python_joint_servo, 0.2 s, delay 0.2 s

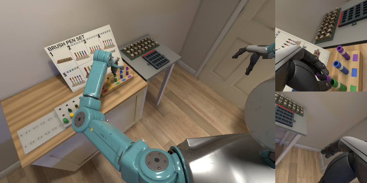R joints 70 49 -26 116 60 -111 39, 484 -296 302, 0 0 -100, 100 0 0, 96, tips 15 -12 123, 21 106 124, 4 106 125. L joints 63 46 -38 78 57 -71 6, 621 360 141, 1 0 -100, -98 18 -1, 10, tips 15 -34 124, 24 -59 125, 7 -59 125. Torso joints 338. Base. Camera 53 309 742, 56 -11 -82, -10 -99 6
right.servo_j([1.223, 0.861, -0.460, 2.028, 1.039, -1.930, 0.687])
right.gripper.move(0.096)
right.move_thumb(0.015, -0.012, 0.123)
right.move_index(0.021, 0.106, 0.124)
right.move_middle(0.004, 0.106, 0.125)
left.servo_j([1.091, 0.805, -0.670, 1.358, 0.998, -1.242, 0.108])
left.gripper.move(0.010)
left.move_thumb(0.015, -0.034, 0.124)
left.move_index(0.024, -0.059, 0.125)
left.move_middle(0.007, -0.059, 0.125)
torso.move(0.338)
base.move(0.000, 0.000, 0.000)

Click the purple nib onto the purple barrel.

right.servo_j([1.222, 0.861, -0.459, 2.028, 1.040, -1.930, 0.687])
left.servo_j([1.233, 0.532, -0.753, 1.099, 0.859, -1.209, 0.136])
left.gripper.move(0.000)
left.move_thumb(0.017, -0.053, 0.117)
left.move_index(0.022, -0.049, 0.122)
left.move_middle(0.006, -0.050, 0.121)
